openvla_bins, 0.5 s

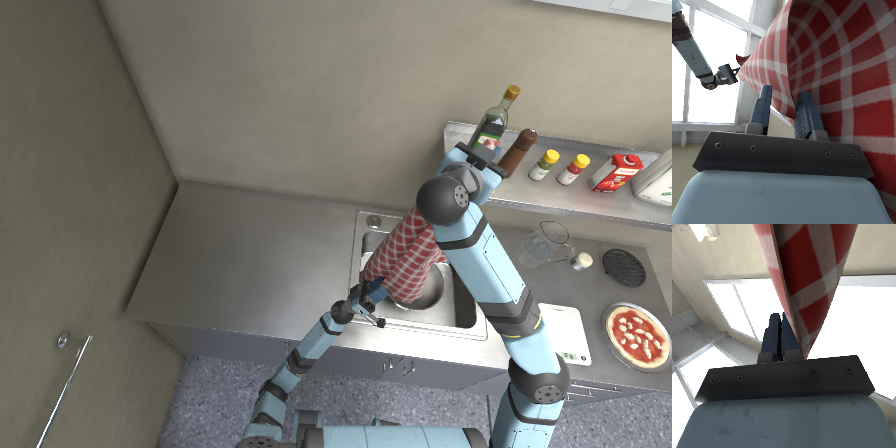R 275 -123 667, 65 -50 57, -73 -61 30, 2. L 139 188 1107, 68 -55 -48, 14 -55 83, 30. Camera 2255, 9 -52 -85

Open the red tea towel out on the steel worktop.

128 128 128 128 128 128 0 128 128 128 128 128 128 80
